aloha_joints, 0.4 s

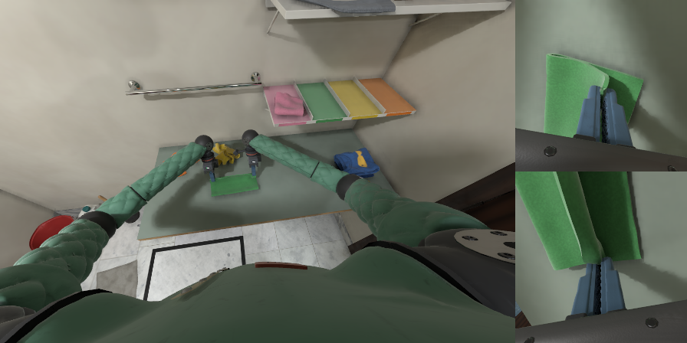R joints 38 24 -57 88 59 -106 141, 682 -73 806, -36 -1 -93, 93 0 -36, 3. L joints 37 31 -56 91 62 -104 -42, 676 153 807, -36 -1 -93, 93 0 -36, 4. Torso joints 854. Base. Head -9 54. Camera 137 -10 1602, 57 -9 -82, -15 -99 0
[0.647, 0.544, -0.984, 1.589, 1.087, -1.808, -0.734, 0.04, 0.661, 0.412, -0.995, 1.531, 1.028, -1.849, 2.464, 0.03, 0.854, 0.000, 0.000, 0.000, -0.151, 0.949]

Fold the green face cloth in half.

[0.654, 0.521, -0.992, 1.520, 1.105, -1.823, -0.763, 0.03, 0.679, 0.397, -1.016, 1.465, 1.060, -1.845, 2.441, 0.01, 0.854, 0.000, 0.000, 0.000, -0.152, 0.947]
